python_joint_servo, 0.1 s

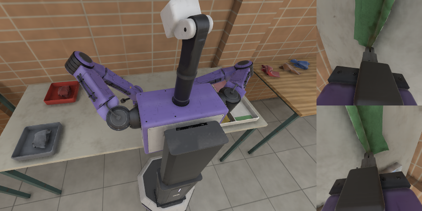R joints 97 55 56 136 -114 -81 29, 418 -171 857, 46 -2 -89, 89 -3 46, 2. L joints 124 31 31 134 -117 -55 40, 428 154 858, 46 -2 -89, -89 3 -46, 2. Torso joints 754. Base. Camera -306 190 1667, 63 -17 -76, -23 -97 3
right.servo_j([1.698, 0.953, 0.980, 2.368, -1.995, -1.410, 0.513])
right.gripper.move(0.002)
left.servo_j([2.167, 0.533, 0.541, 2.330, -2.041, -0.968, 0.690])
left.gripper.move(0.002)
torso.move(0.754)
base.move(0.000, 0.000, 0.000)

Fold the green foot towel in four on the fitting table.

right.servo_j([1.654, 0.954, 0.952, 2.383, -2.084, -1.412, 0.564])
right.gripper.move(0.000)
left.servo_j([2.103, 0.530, 0.538, 2.341, -2.122, -1.020, 0.778])
left.gripper.move(0.000)
